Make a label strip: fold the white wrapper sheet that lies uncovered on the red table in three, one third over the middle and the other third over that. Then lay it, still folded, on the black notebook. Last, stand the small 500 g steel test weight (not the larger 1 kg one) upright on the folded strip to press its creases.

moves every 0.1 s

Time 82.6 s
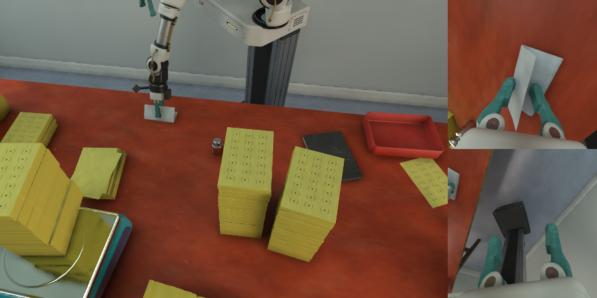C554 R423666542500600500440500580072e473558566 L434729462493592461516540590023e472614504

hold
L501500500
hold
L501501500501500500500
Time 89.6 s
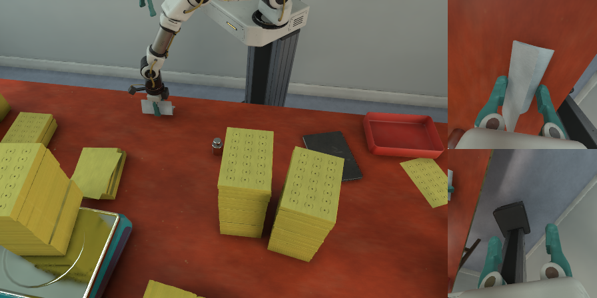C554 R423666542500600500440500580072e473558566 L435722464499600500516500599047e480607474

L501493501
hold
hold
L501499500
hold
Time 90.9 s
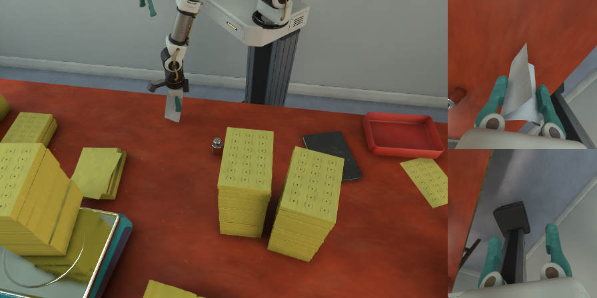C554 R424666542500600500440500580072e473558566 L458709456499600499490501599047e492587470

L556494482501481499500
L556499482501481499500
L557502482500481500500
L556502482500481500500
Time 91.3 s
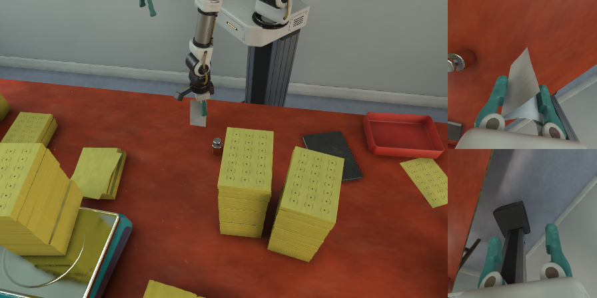C554 R424666542500600500440500580072e473558566 L480708449499600500464500593047e502582465

L556502482500481500500
L557502482500481499500
L556502482500481499500
L556501482500481500500
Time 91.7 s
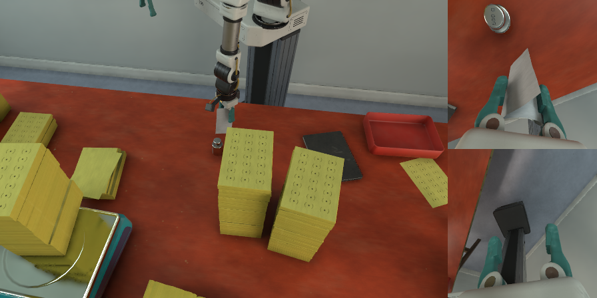C554 R424666542500600500440500580072e473558566 L503709441500600500441500580047e514581457

L556501483500482500500
R501499501 L556502483500482500500
L556502483500481500500
L556502482500481500500
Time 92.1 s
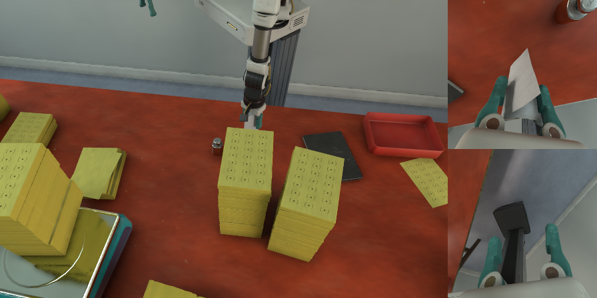C554 R424665542500600500440500580072e473558566 L525710433499600500422499562047e531582451

L556501482500481500500
L555501482500482499500
L554501482500482499500
L555502483500481500500
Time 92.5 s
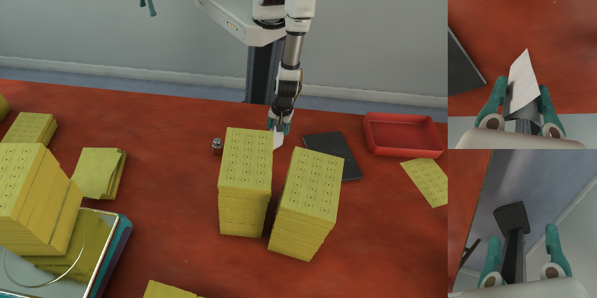C554 R424665542500600500440500580072e473558566 L547711425500600500408500540047e547584449

L556501483500481500500
L555501483500481500500
L555501483499481500500
L555502483499482500500
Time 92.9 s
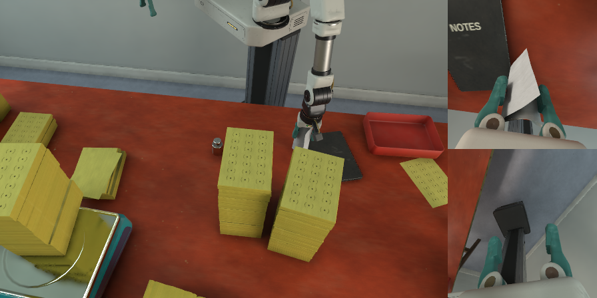C554 R424665542500600500440500580072e473558566 L570712418499600500401499514047e561589450

L555503483500482499500
L552505484500483499500
L542511487499486499500e521524499
L527520492499490500500
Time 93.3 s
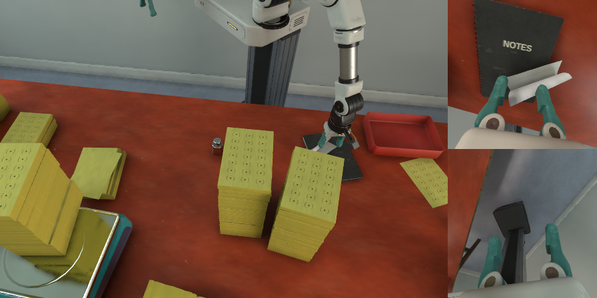C554 R424665542500600500440500580072e473558566 L590715411499600500400499491047e571597450

L512525496
L503526499
L499522500
L498516501
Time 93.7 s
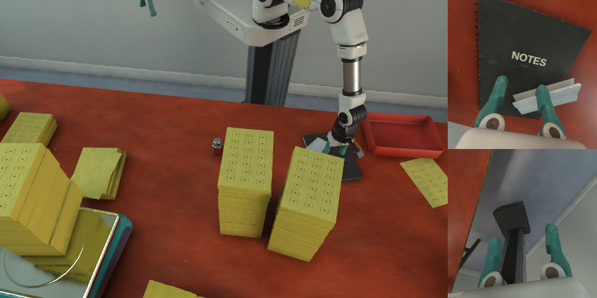C554 R424665542500600500440500580072e473558566 L594725410499600500401499487047e574607448

L499509501
hold
hold
hold
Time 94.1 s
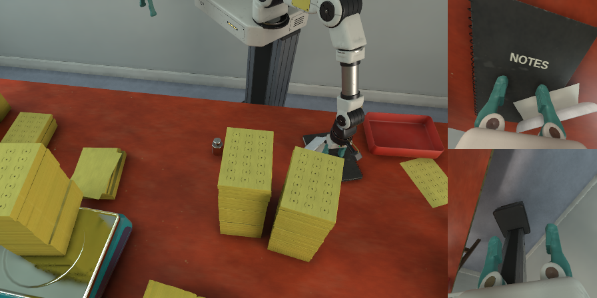C554 R424665542500600500440500580072e473558566 L594728410499600500401499487047e574609447

hold
hold
hold
hold
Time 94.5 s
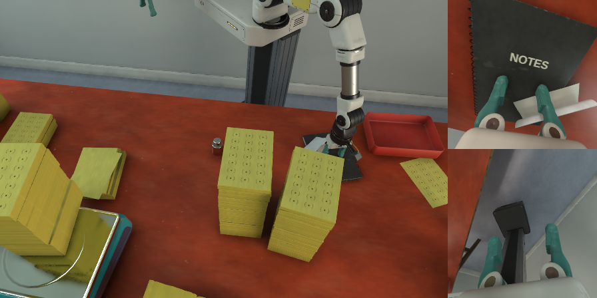C554 R424665542500600500440500580072e473558566 L594728410499600500401499487047e574609447

hold
hold
hold
L500496499
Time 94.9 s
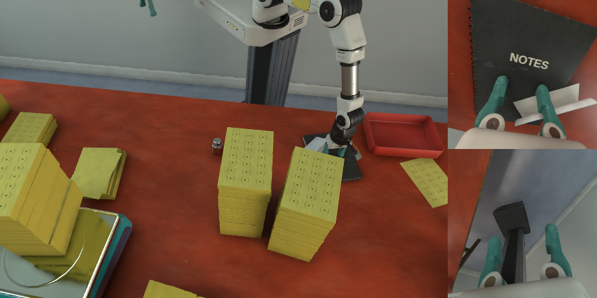C554 R424665542500600500440500580072e473558566 L594728410499600500401499487047e574609447

L501490498500500500507
L503479497
L502471498500501500514
L499466501500505500500
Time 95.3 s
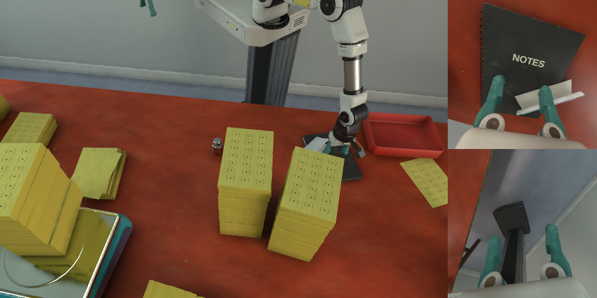C554 R424665542500600500440500580072e473558566 L594720409500600500401499487061e574604448

L496467505500512500503
L493475509500519500500
L491485511500525500500
L490492512500528500500
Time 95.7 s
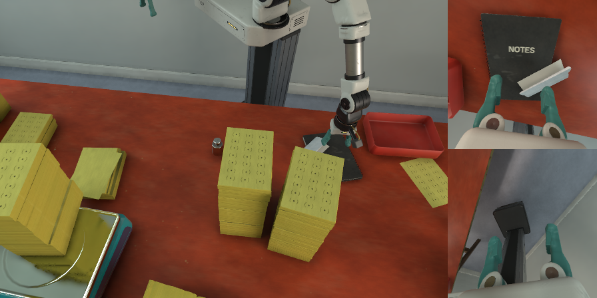C554 R424665542500600500440500580072e473558566 L592711411500600499401500511064e573594452

L490494512500529500505
L490495512500529500500
L490495512501529500500
L490495511500528500500
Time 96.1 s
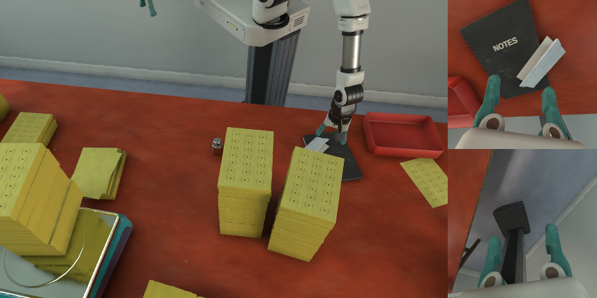C554 R424665542500600500440500580072e473558566 L588709416500600500413500550069e574590456

L490495511500527500503
L492496509500521500500
L495497507500514500500
L497499504500507501500
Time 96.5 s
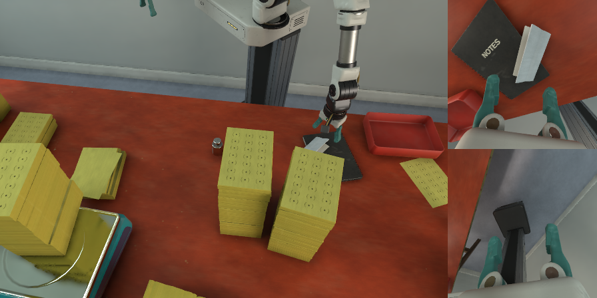C554 R424665542500600500440500580072e473558566 L585707419500600499433500574072e574588458

hold
L500499501
hold
hold
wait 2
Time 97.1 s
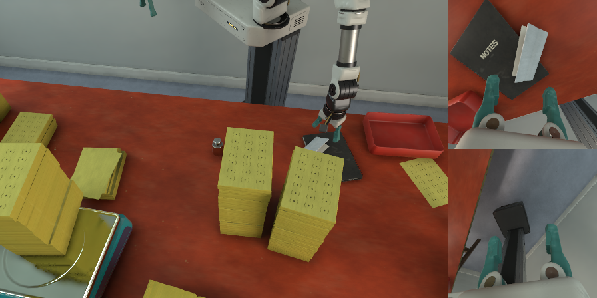C554 R424665542500600500440500580072e473558566 L585707419499600500434500575072e575588458

hold
hold
L499499501
L499499502
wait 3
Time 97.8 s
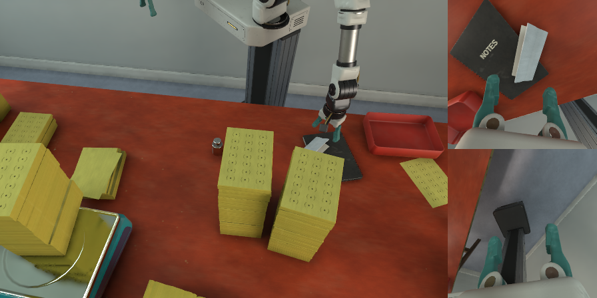C554 R424665542500600500440500580072e473558566 L584707420499600500434500575072e575588458

L500505499499500499500
L501513496498499497500
L503525492497499496500
L504533489495498495500
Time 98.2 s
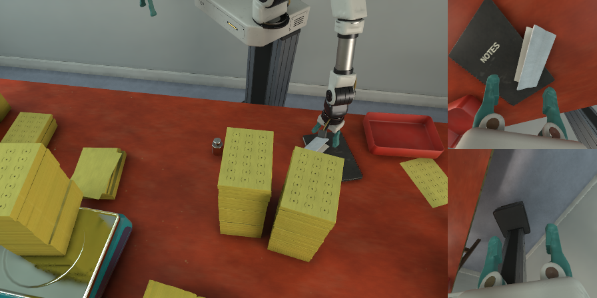C554 R424665542500600500440500580072e473558566 L585713418502600497433503574072e574592455

L504534490495499495500
L503528494497499496500
L502520497
L501514500
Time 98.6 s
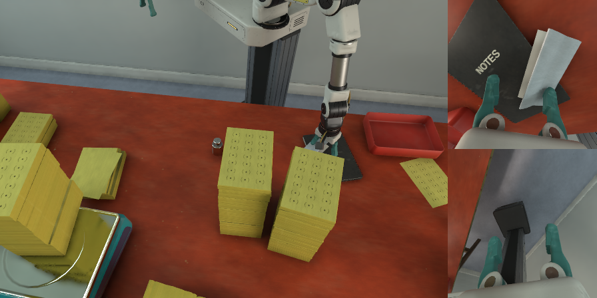C554 R424665542500600500440500580072e473558566 L587726414507600494432509573072e572602448

L500509500
L500505500499500500500
hold
hold
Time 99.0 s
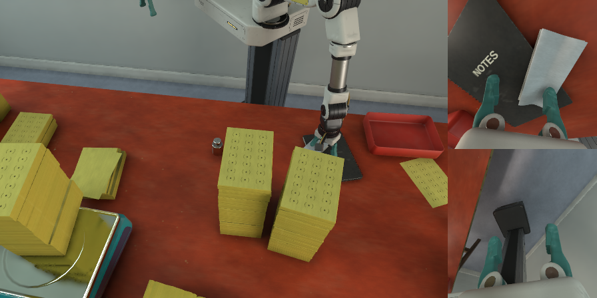C554 R424665542500600500440500580072e473558566 L587727415506600493432509573072e573604448

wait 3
L500501501
L501500501498499498500
L502500501498497498500
L504500501499493498500
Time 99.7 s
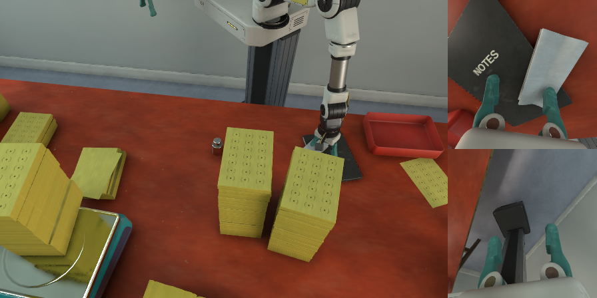C554 R424665542500600500440500580072e473558566 L587727415507599493431510572072e572603447

L508500501499488499500
L511500501499484499500
L512500502499482499500
L512500503499480499500
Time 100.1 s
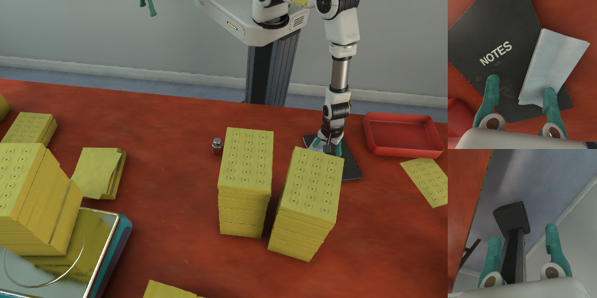C554 R424665542500600500440500580072e473558566 L590727415509599494419511557072e571604447

L512500504499478498500
L512500504499478498500
L512500505499478498500
L511500505500478499500
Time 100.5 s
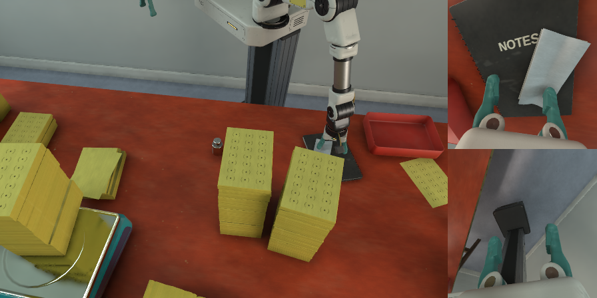C554 R424665542500600500440500580072e473558566 L595726416512599496405513530072e570604446

L510500505500478499500
L509500504500479499500
L508500505499480498500
L507500504500481498500
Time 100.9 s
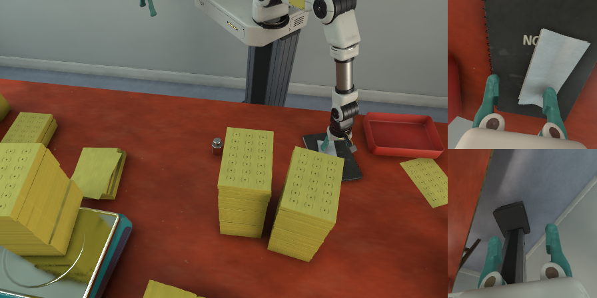C554 R424665542500600500440500580072e473558566 L599726418514599500401514502072e569605445

L505500504500485499500
L504500502500490499500
L502498502500494499500
L500494502500498500500
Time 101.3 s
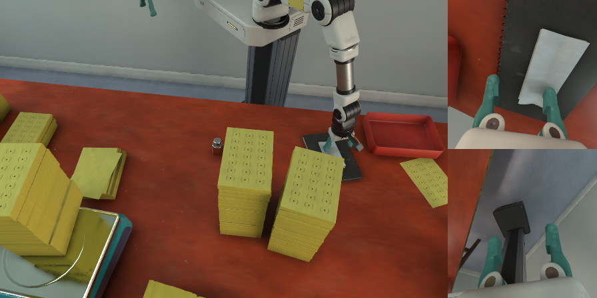C554 R424665542500600500440500580072e473558566 L600726418514599502402515486072e568606445

L499485502500500501500
L498476501499500503500
L493466499499500507500
L488461496499500510500
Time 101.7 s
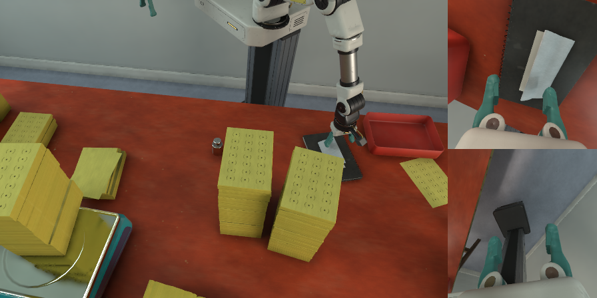C554 R424665542500600500440500580072e473558566 L599718418510599501402510486072e569598448

L485468495499500509500
L484479495499500507500
L489490497
hold
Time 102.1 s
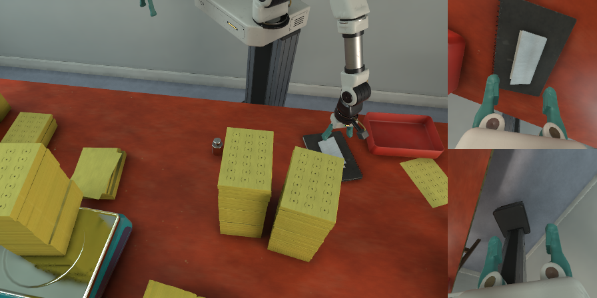C554 R424665542500600500440500580072e473558566 L594708416501600500401501486072e570591453

L499499501
hold
hold
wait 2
L491498502500501500500
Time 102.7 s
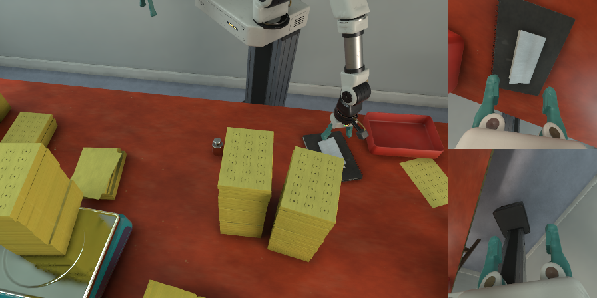C554 R424665542500600500440500580072e473558566 L593708416500600500401500486072e570591453

L481497504500503500500
L466495507500507500500
L454494509500509500500
L446494510500510500500
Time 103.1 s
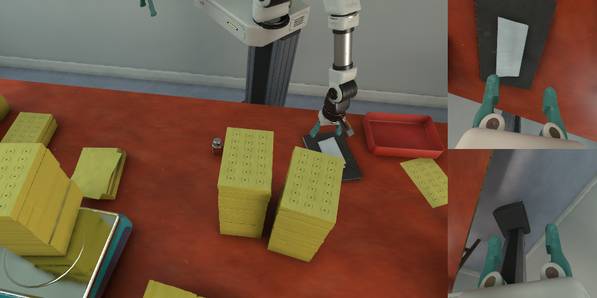C554 R424665542500600500440500580072e473558566 L581707418500600500400500494072e564586453

L443494510500511500500
L443494509500511500500
L444495509500511500500
L443496508500511500500
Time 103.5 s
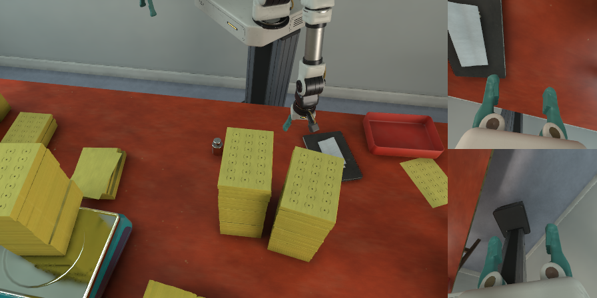C554 R424665542500600500440500580072e473558566 L558705422501600500400501509072e551581452

L443498506501511501500
L443499504501511501500
L442500503500511500500
L442501502500511500500
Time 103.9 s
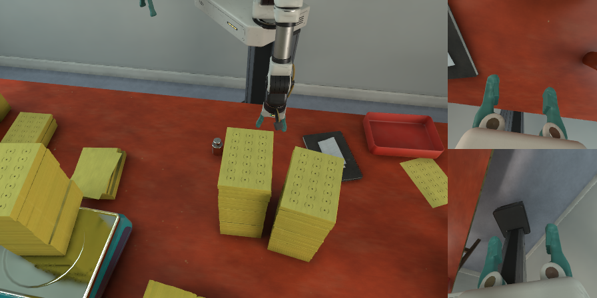C554 R424665542500600500440500580072e473558566 L535705424501600500403501524072e536579452

L443503501500511500500
L444504499500511501500
L443504497500511501500
L445504497500510501500
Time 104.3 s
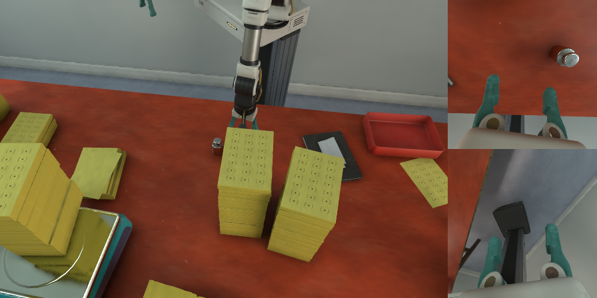C554 R424665542500600500440500580072e473558566 L512706423501600500408500539072e522582452

L447504498500510500500
L459503499500508500500
L472502499499505500500
L487500500499502501500
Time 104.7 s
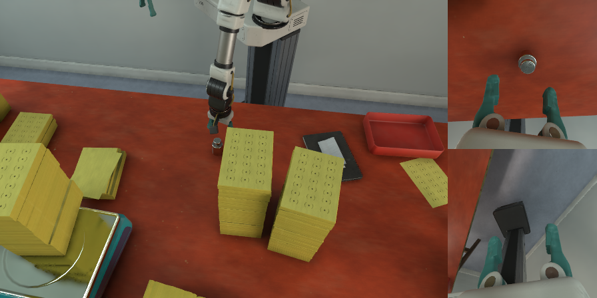C554 R424666542500600500440500580072e473558566 L494708422501600500413501549072e511586454

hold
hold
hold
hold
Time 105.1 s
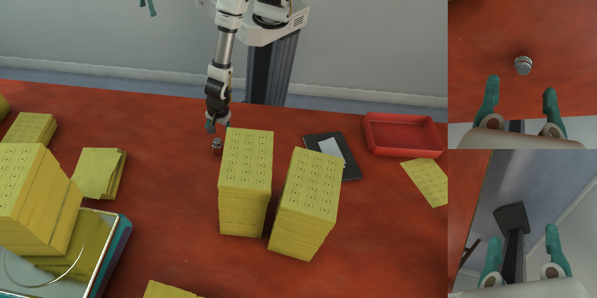C554 R424665542500600500440500580072e473558566 L493708422500600500413500549072e511586454

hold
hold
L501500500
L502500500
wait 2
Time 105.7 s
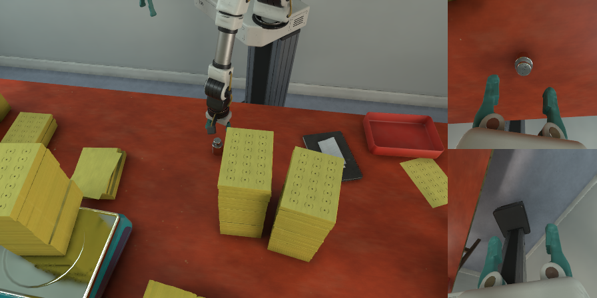C554 R424665542500600500440500580072e473558566 L494708422500600500413500549072e511587454

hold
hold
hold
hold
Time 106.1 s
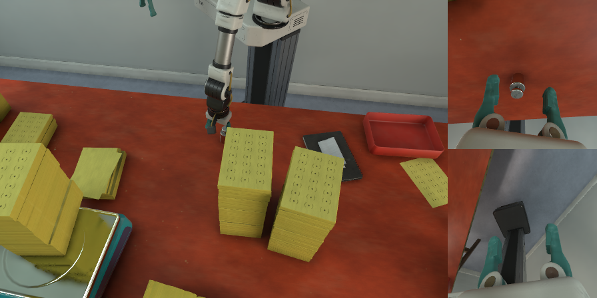C554 R424665542500600500440500580072e473558566 L494708422500600500413500549072e511587454

L503499504
L507501509
L512502516
L515503520
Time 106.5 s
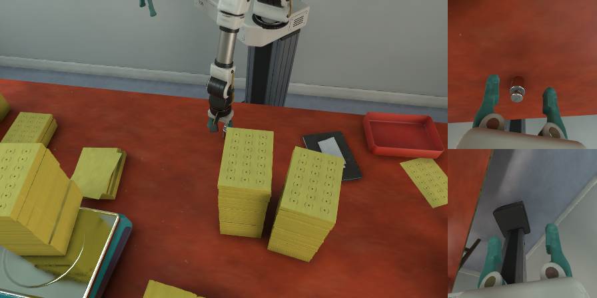C554 R424666542500600500440500580072e473558566 L495709424500600500413500549072e512586454

L514503518
L510502513
L505501507
L502500503
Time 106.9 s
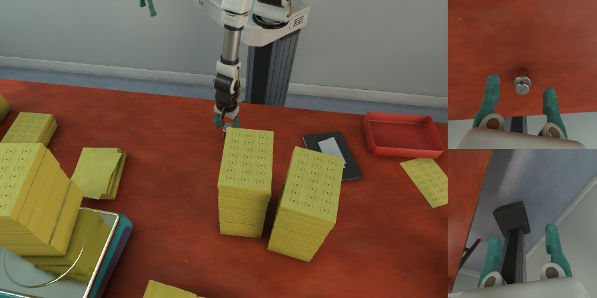C554 R424665542500600500440500580072e473558566 L500710431500600500413500549072e513585454

hold
hold
hold
L501504504
L502510507
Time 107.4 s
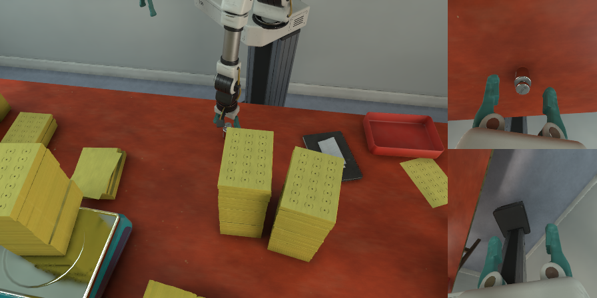C554 R424665542500600500440500580072e473558566 L500712432500600500413500549072e513585454

L503520511
L504526513
L504528511
L503525506
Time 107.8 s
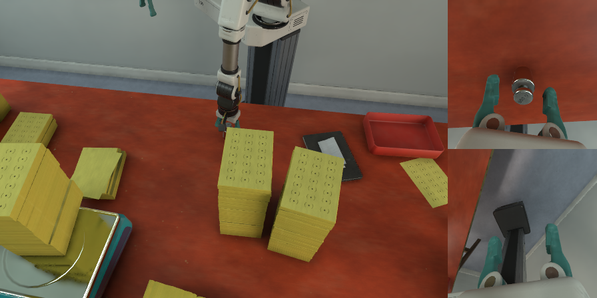C554 R424665542500600500440500580072e473558566 L502722436500600500413500549072e510592451

L502519503
L501512502
L500506501
hold
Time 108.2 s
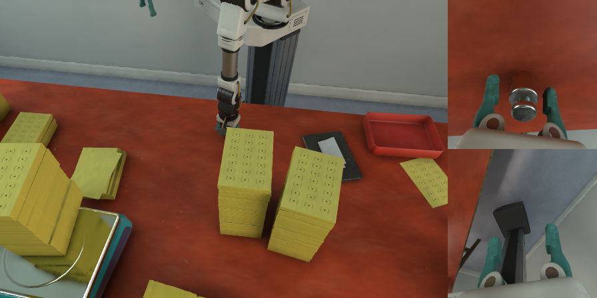C554 R424665542500600500440500580072e473558566 L502727436500600500413500549072e509598448

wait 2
L501499501500501500460
L501499501500501500460
L501499501500500500460
L500499500500499500460
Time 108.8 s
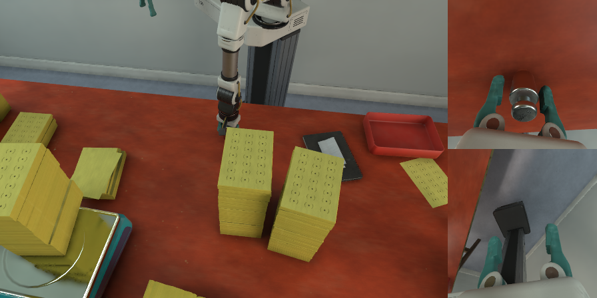C554 R424665542500600500440500580072e473558566 L502727436500600500413500550045e509598448

L500499500500500500460
L500499500500500500490
L501496501500500500490
L501489501500500500490
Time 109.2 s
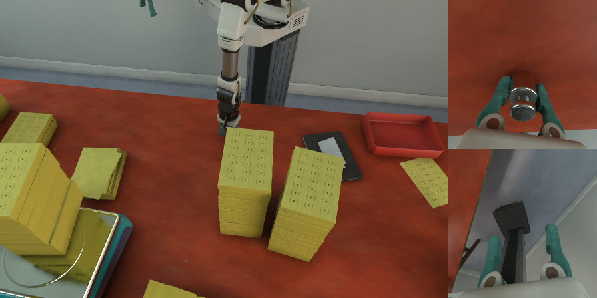C554 R424666542500600500440500580072e473558566 L502727436500600500413500549036e509598448

L502478500
L504466499500499500500
L515464497500496500500
L531474493500493500500
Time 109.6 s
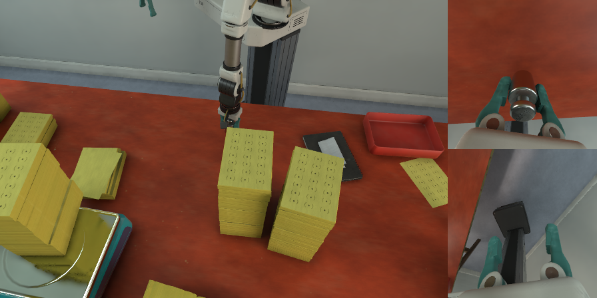C554 R424666542500600500440500580072e473558566 L504716435500600500412500548036e513588452

L544487490500490500500
L551495488500488500500
L551497487500488500500
L551497488500488500500
